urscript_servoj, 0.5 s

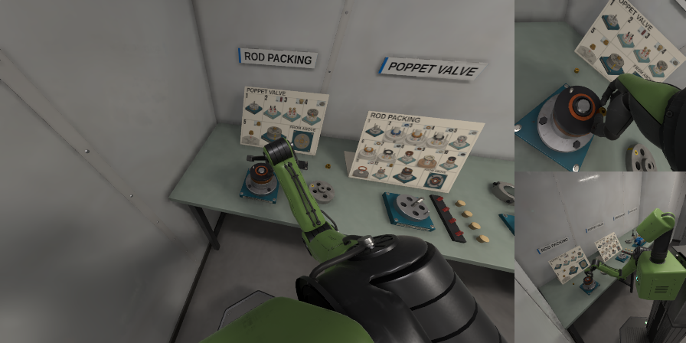R joints 19 19 115 -102 30, 524 -290 109, 0 0 -100, 85 -52 0, 10, tips 18 29 107, 19 65 109, 7 44 72, -10 41 64. Torso joints 735. Base. Head -26 49. Camera 121 -34 638, 59 -29 -75, -44 -90 0
servoj([0.3263, 0.3282, 2.0133, -1.7809, 0.5315])
rq_move(228)
set_thumb([0.018, 0.029, 0.107])
set_index([0.019, 0.065, 0.109])
set_middle([0.007, 0.044, 0.072])
set_ring([-0.010, 0.041, 0.064])
set_torso([0.735])
set_base([0.000, 0.000, 0.0000])
set_head([-0.4512, 0.8491])

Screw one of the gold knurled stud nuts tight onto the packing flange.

servoj([0.3269, 0.3288, 2.0122, -1.7810, 0.5314])
rq_move(255)
set_thumb([0.012, 0.040, 0.105])
set_index([0.025, 0.052, 0.106])
set_middle([0.007, 0.044, 0.071])
set_base([0.000, 0.000, -0.0002])
